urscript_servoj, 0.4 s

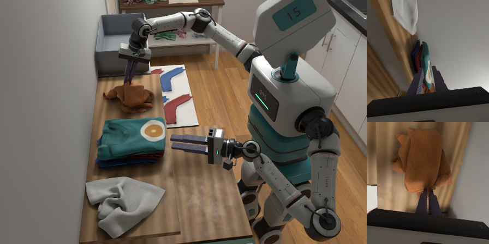R joints 127 42 -118 69 -74 83 -58, 609 -356 1165, 31 -5 -95, 94 -16 31, 6. L joints 52 58 -52 137 13 -45 153, 528 94 1189, 85 -52 -6, 7 -1 100, 28. Torso joints 399. Base. Camera 758 889 2006, -23 -71 -66, -95 31 0
servoj([2.2109, 0.7376, -2.0562, 1.2036, -1.2974, 1.4427, -1.0171]) # right
rq_move(242) # right
servoj([0.9029, 1.0056, -0.9076, 2.3962, 0.2335, -0.7794, 2.6642]) # left
rq_move(198) # left
set_torso([0.399])
set_base([0.000, 0.000, 0.0000])

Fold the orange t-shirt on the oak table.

servoj([2.2240, 0.7280, -2.0478, 1.1928, -1.2972, 1.4576, -1.0179]) # right
rq_move(241) # right
